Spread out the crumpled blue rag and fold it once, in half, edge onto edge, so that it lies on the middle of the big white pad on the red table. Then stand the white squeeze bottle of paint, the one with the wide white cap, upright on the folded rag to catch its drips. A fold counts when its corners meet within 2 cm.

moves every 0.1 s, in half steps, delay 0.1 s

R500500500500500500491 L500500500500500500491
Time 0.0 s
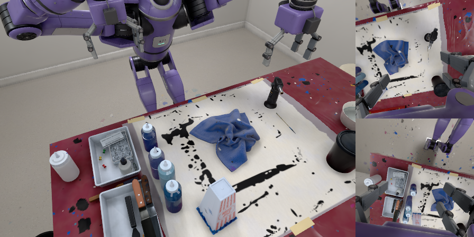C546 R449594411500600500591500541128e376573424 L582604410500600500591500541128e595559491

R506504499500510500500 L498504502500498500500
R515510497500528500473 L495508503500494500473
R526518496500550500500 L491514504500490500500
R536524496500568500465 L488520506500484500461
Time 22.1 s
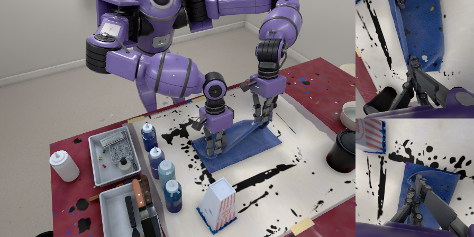C546 R531668368511597476461526588000e443587396 L575654393510597476461526588000e602585485

Le506554499
Re502494500 Le506554499
Le503554497
Le499554494
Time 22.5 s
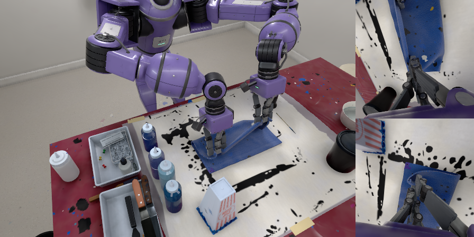C546 R531668368511596476461526588000e444586396 L575654393510597476461526588000e604599484

Le499558496
Le495558493
R495494503 L499496504500498498500e495548495
R491478510498500500500 L497488512498496498500e501522504
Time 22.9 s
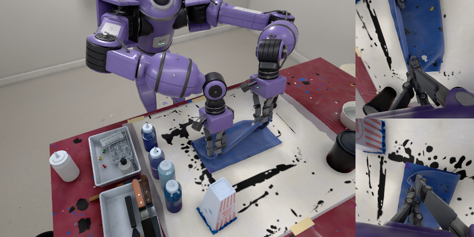C546 R531667369511597476461526588000e443586396 L575654393510597476460526588000e603611483

R487462520496500499500 L495478521494492499500
R483448531494500499500 L491470531494488501500
R479442538492498498500 L488464536492488500500
R478440542492498498500 L487464540492486500500
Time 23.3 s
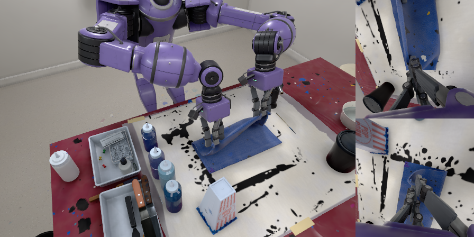C546 R528659374513595473461530587000e439582397 L573649398512596473455529584000e604611486

R477442546492500498500 L484468542491486502500
R475446548492500498500e470458514 L484470543489484502500
R476452544492500498500 L484474542491486502500
R479464536494500499500 L486478534493488503500
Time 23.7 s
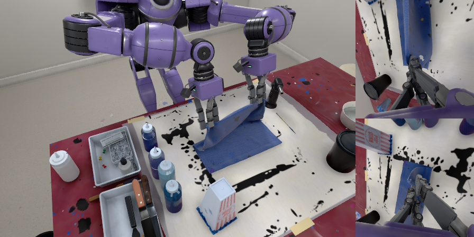C546 R523645385515593466460537584000e430572400 L570641408515593466446536576000e608607494

R485476529496500499500 L490486526494490501500
R490482526498498502500e487522493 L491490523496492501500
R487480528496498501500e487580476 L491488523496492501500
R484480527494500499500e488620473 L488488524494492501500e501516506
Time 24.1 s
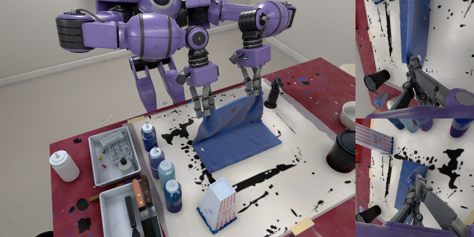C546 R520640391517592464459540582000e427578398 L567638413517591463441539570000e609605498

R482480525494500499500e500624475 L486488524494492501500e488582481
R485482521496500499500e509598486 L489490522495492503500e479608468
R490488516496502499500e512570492 L496496519497492503500e476590472
R493494511e509540496 L499498512498494500500e484550482
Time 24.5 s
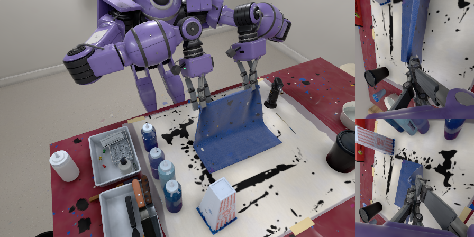C546 R517636396518590461460544581000e428599395 L565636418517590460436541565000e606623494

Re502514498
hold
hold
hold
hold
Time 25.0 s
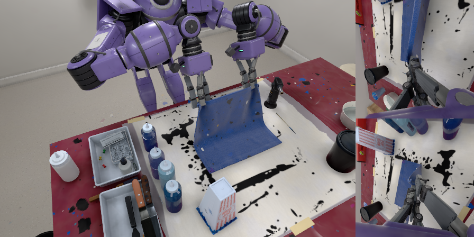C546 R517636397518590460460544581000e428600395 L565636418518590460436542565000e605625493

hold
hold
hold
R506508483498502500500 L507510485500498498500e504488501
R514518466 L513520470499496494500e503480497
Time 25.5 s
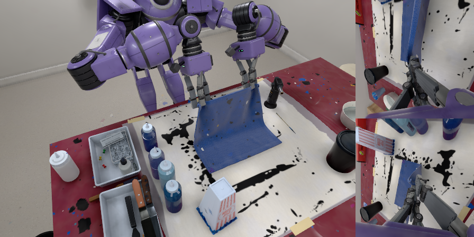C546 R517636396518590460460544580000e428600395 L565636418518590460436542565000e605625493

R522532450498502500500 L520530455500494490500e495490485
R526540442498502498500 L525538446503494488500e489502475
R526546440500504498500 L524546442505496489500
R524550442502504500500 L523548444507498489500
